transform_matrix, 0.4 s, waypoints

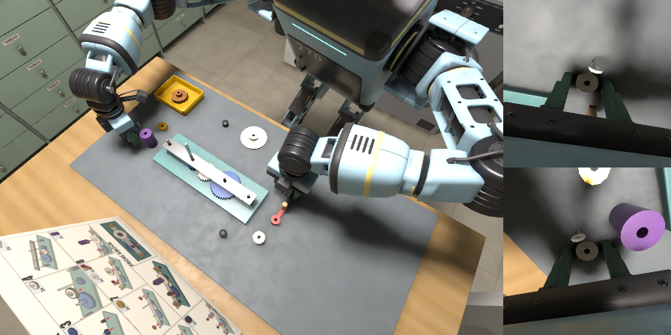R 653 -272 21, 0 0 -100, 10 100 0, 45. L 460 174 22, 0 0 -100, -16 99 0, 46. Base. Camera 713 291 676, -32 -32 -89, -70 72 0
right matrix: -0.995 0.096 -0.004 0.653 0.096 0.995 -0.001 -0.272 0.004 -0.001 -1.000 0.021; gripper: 0.045
left matrix: -0.988 -0.157 -0.001 0.460 -0.157 0.988 0.001 0.174 0.001 0.001 -1.000 0.022; gripper: 0.046
base: 0.000 0.000 0.000

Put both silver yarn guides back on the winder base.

right matrix: -0.995 0.096 -0.003 0.653 0.096 0.995 -0.001 -0.272 0.003 -0.001 -1.000 0.024; gripper: 0.022
left matrix: -0.988 -0.157 -0.001 0.460 -0.157 0.988 0.001 0.174 0.001 0.001 -1.000 0.024; gripper: 0.023
